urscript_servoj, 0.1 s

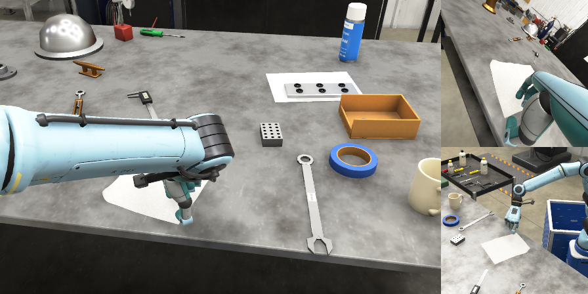R joints 79 12 1 103 42 55 -88, 476 -556 928, 0 -1 -100, 97 -23 0, 28, tips 19 24 128, 19 87 129, 8 52 88, -12 48 78, -26 46 71. Camera -61 -275 1500, 66 -48 -58, -59 -81 0
servoj([1.3865, 0.2076, 0.0146, 1.7993, 0.7377, 0.9634, -1.5425])
rq_move(193)
set_thumb([0.019, 0.024, 0.128])
set_index([0.019, 0.087, 0.129])
set_middle([0.008, 0.052, 0.088])
set_ring([-0.012, 0.048, 0.078])
set_little([-0.026, 0.046, 0.071])

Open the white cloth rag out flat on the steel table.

servoj([1.3930, 0.2084, 0.0256, 1.8123, 0.7599, 0.9497, -1.5734])
rq_move(195)
set_thumb([0.019, 0.025, 0.127])
set_middle([0.008, 0.052, 0.089])
set_little([-0.025, 0.046, 0.071])
